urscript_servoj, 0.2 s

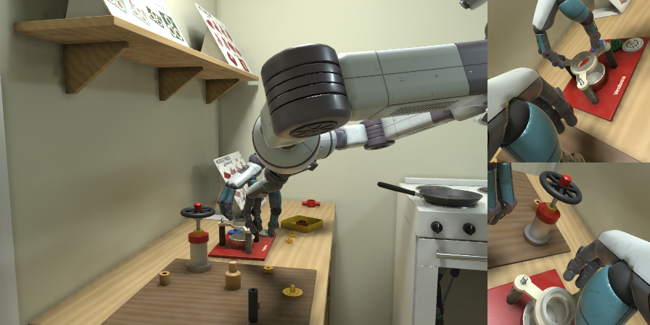R joints 81 44 -74 90 74 -51 -4, 777 -133 130, -1 0 -100, 67 74 -1, 71, tips 21 12 154, 34 104 155, 9 104 155. L joints 101 41 -106 115 43 -53 65, 646 27 134, 0 0 -100, -89 46 0, 39, tips 22 -28 153, 34 -88 155, 9 -88 155. Torso joints 523. Base. Camera 281 1089 457, 37 -92 -12, -93 -37 -1
servoj([1.4130, 0.7603, -1.3003, 1.5726, 1.2978, -0.8878, -0.0722]) # right
rq_move(102) # right
set_thumb([0.021, 0.012, 0.154]) # right
set_index([0.034, 0.104, 0.155]) # right
set_middle([0.009, 0.104, 0.155]) # right
servoj([1.7583, 0.7201, -1.8550, 2.0064, 0.7448, -0.9206, 1.1330]) # left
rq_move(171) # left
set_thumb([0.022, -0.028, 0.153]) # left
set_index([0.034, -0.088, 0.155]) # left
set_middle([0.009, -0.088, 0.155]) # left
set_torso([0.523])
set_base([0.000, 0.000, 0.0000])

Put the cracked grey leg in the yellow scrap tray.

servoj([1.4081, 0.7587, -1.3007, 1.5689, 1.2957, -0.8832, -0.0747]) # right
rq_move(104) # right
set_thumb([0.022, 0.013, 0.154]) # right
set_middle([0.009, 0.104, 0.154]) # right
rq_move(170) # left
set_middle([0.009, -0.087, 0.155]) # left
set_base([0.000, 0.000, 0.0002])
